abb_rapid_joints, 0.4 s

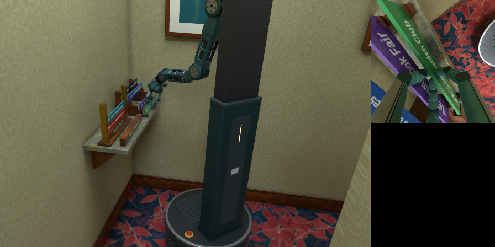R joints -17 9 72 -20 -32 -133, 520 141 828, 21 24 -95, -97 21 -16, 14, tips 0 -13 153, 15 9 153, -13 8 152. Torso joints 810. Base. Camera -1116 934 1529, 76 -50 -42, -53 -85 5
MoveAbsJ [-17.3,8.9,71.7,-20.4,-31.8,-133.5], vmax, fine, tool0;
g_MoveTo 14.1;
Set_thumb [0.0,-13.4,153.1];
Set_index [14.9,8.6,153.3];
Set_middle [-13.3,7.7,152.4];
Set_torso [810.2];
Set_base [0.0,0.0,0.0];

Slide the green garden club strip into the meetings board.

MoveAbsJ [-17.3,8.9,71.7,-20.4,-31.8,-133.4], vmax, fine, tool0;
g_MoveTo 4.4;
Set_thumb [0.0,-5.6,152.2];
Set_index [14.7,9.1,152.6];
Set_middle [-7.2,4.0,152.4];
Set_base [-0.2,0.0,0.0];
